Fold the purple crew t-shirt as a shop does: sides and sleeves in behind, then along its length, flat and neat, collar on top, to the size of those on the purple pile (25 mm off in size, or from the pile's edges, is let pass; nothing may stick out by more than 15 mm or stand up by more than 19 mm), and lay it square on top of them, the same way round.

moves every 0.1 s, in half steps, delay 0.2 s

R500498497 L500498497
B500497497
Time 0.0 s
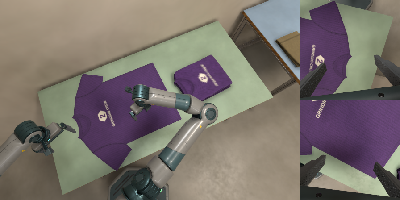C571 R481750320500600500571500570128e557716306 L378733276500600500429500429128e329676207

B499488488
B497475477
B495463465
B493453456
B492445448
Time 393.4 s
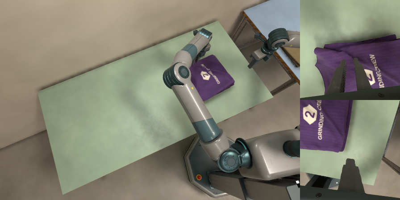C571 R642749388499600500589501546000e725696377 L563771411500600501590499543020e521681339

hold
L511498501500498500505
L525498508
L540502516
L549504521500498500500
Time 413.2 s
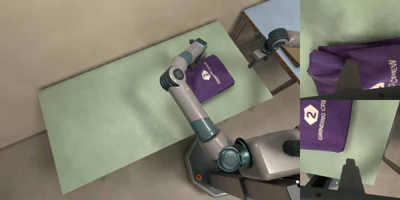C571 R642749389499600500589501546000e725696377 L562790409501600500588499547000e518693341

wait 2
L500500500
L498500501
L497500503
L497500505
L497500505
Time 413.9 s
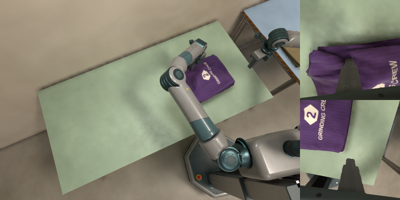C571 R642749388499600500589501546000e725696377 L562791410501600500588499547000e518694342

L497500508
L497500508
L495500510
L495500510
L497498508
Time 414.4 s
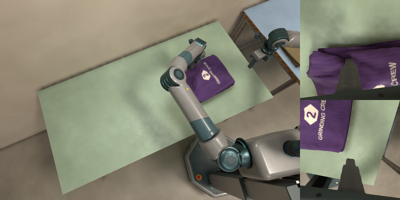C571 R642749388499600500589501546000e725696377 L561791411501600500588499547000e518695342

L497498508
hold
hold
hold
hold
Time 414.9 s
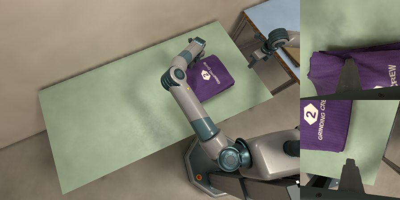C571 R642749388499600500589501546000e725696377 L560791413501600500588499547000e519695343

R497498497 L500494497
R493498495 L502490496
R488498492 L502482496
R484498490 L502478496
R480498488 L502472496
R477498485 L500468494
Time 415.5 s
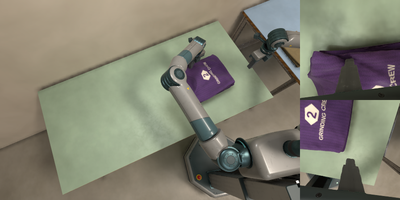C571 R641749388499600500589501546000e725696378 L560790413501600500588499547000e519695343

R474498485 L500464494
R470498483e471492506 L499460496
R466498482 L502458496
R463498481 L502456496
R462498480 L503456495
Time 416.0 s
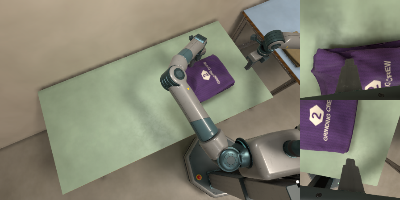C571 R636749386499600500589501546000e721695379 L560783412501600500588499547000e518691341

R462498480 L505456493
R462498480 L506454492
R461498478 L508454491
R461498478 L508456488
R461498478 L510456487
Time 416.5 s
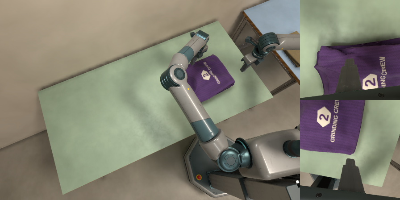C571 R629749382499600500589501546000e714693380 L561775411501600500588499547000e518687340

R463498481 L510458487
R464498483 L511460485e510476497
R467498483 L511462485e510476497
R471498485 L512464487e509482498
R474498485 L511468488e507486499
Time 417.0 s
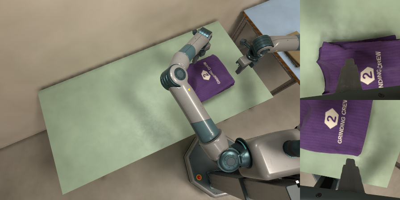C571 R622749379499600500589501546000e706692381 L562768410501600500588499547000e518683338

R478498487 L511472488
R484498490 L509476489
R488498492 L509480489
hold
R496498495
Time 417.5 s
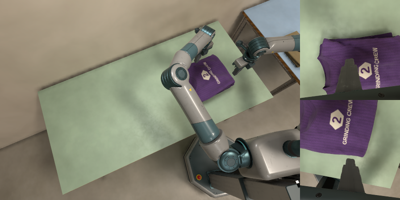C571 R617749377499600500589501546000e701692381 L565762407501600500588499547000e519678337

hold
hold
hold
R496500495 L493502498
R492500494 L485508497
R487502490 L475516498
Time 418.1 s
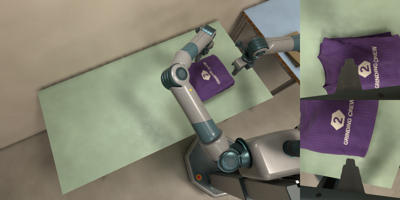C571 R616749376499600500589501546000e700692381 L565761407501600500588499547000e519678336

R481502487 L466522497
R477502485 L461528497
R473504484 L456532498
R472504482 L452536499
R470504481e469500500 L449538499
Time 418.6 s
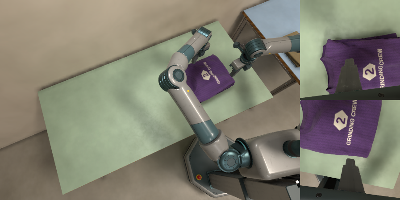C571 R612749375499600500589501546000e697692381 L559765407501600500588499547000e516680335

R470504481e467496499 L448538497
R472504482 L451536497
R473504484 L453532498
R474504485 L459528498
R478502487 L465526499
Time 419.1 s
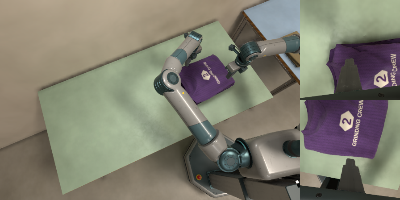C571 R607750372499600500589501546000e691691381 L549772407501600500588499547000e511685333

R482502489 L472522498
L482514497
hold
hold
hold
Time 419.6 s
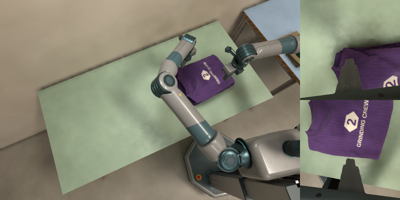C571 R603751370499600500589501546000e687691381 L543777407501600500588499547000e507688332

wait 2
R499500496 L502498499
R498502494 L502500499
R492508491 L502502499
R488512489 L502504499
R481520487 L503506497
R477524485 L503508497
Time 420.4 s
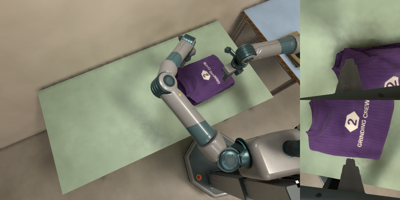C571 R602751369499600500589501546000e686691381 L543777407501600500588499547000e507689332

R474530482 L503512497
R473534481 L500514497
R469540479 L500516497
R469546479 L502516499
R469550479 L503518497
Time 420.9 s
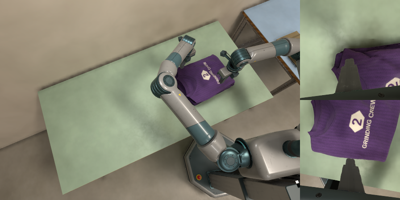C571 R597757367500600500589501546000e681694381 L543779407501600500588499547000e507690332

R469552479 L503518497
R470554481 L503518497
R473556481 L502518499
R477558485 L502518499
R480560486 L502520499
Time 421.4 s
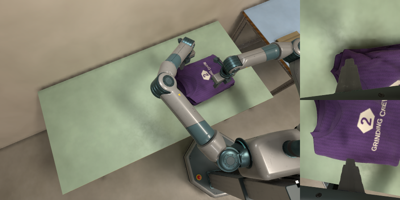C571 R591765363500600500589501546000e674700381 L543783407501600500588499547000e507692332

R484558487 L502520499
R489556491 L502518499
R492554494 L503516497
R493550495e490530501 L503514497
R495548494e493530501 L503514497
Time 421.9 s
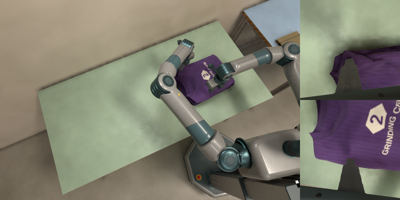C571 R587778361500600500589501546000e669707381 L543788407501600500588499547000e507694333

R496544495e492522499 L500512497
R499536496e494524500 L500510497e506506508
R500530497 L500508497
R500522497 L502506499
R502516499
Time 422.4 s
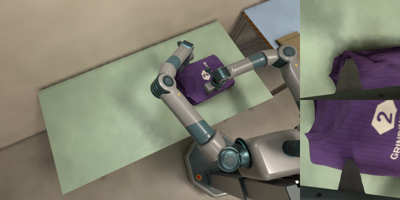C571 R585787360499600500589501546000e667712381 L542791407501600500588499547000e507695334

hold
R502504499
hold
hold
hold
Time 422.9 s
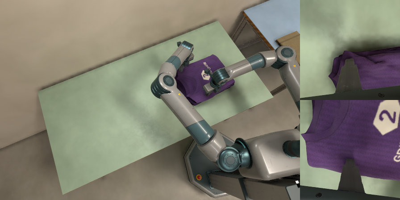C571 R585791360499600500589501546000e667714381 L542791407501600500588499547000e507695334

R502500499 L503502497
R502502499 L503502495
L505502493
R501502502 L505500490
L507500489
R500500503 L507500489
R500500503 L505500488
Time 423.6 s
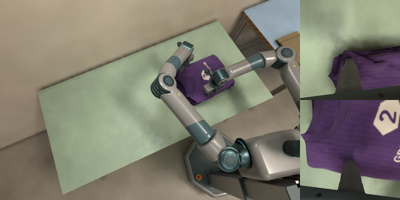C571 R585791360499600500589501546000e667714381 L543791406501600500588499547000e507695334

R498500504 L505500488
R500500506 L507502486
R498500507 L507502486
R498500507 L507500486
R497500508 L505500488
